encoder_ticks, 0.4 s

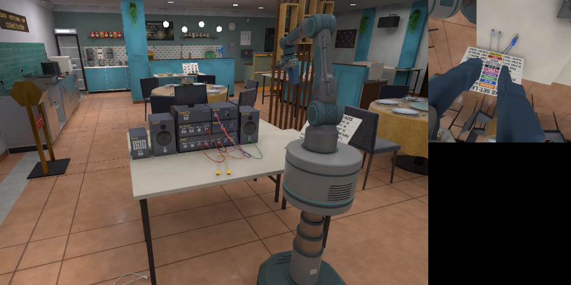R joints 4 15 92 -13 79 88, 515 -90 1273, -11 -21 -97, 99 0 -11, 30. Torso joints 275. Base. Camera -1018 755 1511, 91 -19 -36, -21 -98 -1
2096,2213,3094,1902,2949,3049,30,275,0,0,2048

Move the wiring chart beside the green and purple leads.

2213,2260,3044,1954,2998,3100,30,275,0,0,2048
